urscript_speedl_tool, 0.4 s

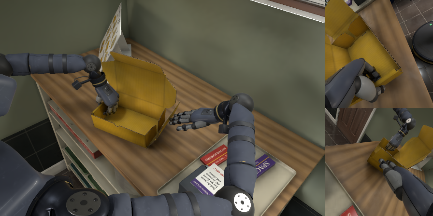R 139 679 628, -7 100 4, -89 -8 44, 30, tips 55 104 74, 27 144 97, 4 153 103, -18 145 98, -39 120 89. L -228 736 810, -27 95 16, -84 -31 44, 5, tips 15 -33 123, 18 -52 123, 4 -53 123, -12 -52 120, -27 -54 109. Base. Camera 1653, 2 66 75, 100 -3 0

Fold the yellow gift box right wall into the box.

speedl(in_tool([0.008, 0.059, -0.027, 0.02, 0.01, 0.00]), a=5) # right
rq_move(175) # right
set_thumb([0.000, 0.000, 0.000]) # right
set_index([0.000, 0.000, 0.000]) # right
set_middle([0.000, -0.002, 0.001]) # right
set_ring([0.000, 0.000, 0.000]) # right
set_little([0.000, 0.000, 0.000]) # right
speedl(in_tool([0.000, 0.000, 0.000, 0.00, 0.00, 0.00]), a=5) # left
rq_move(255) # left
set_thumb([0.000, 0.000, 0.000]) # left
set_index([0.000, 0.000, 0.000]) # left
set_middle([0.000, 0.000, 0.000]) # left
set_ring([0.000, 0.000, 0.000]) # left
set_little([0.000, 0.000, 0.000]) # left
set_base([0.000, 0.000, 0.000])
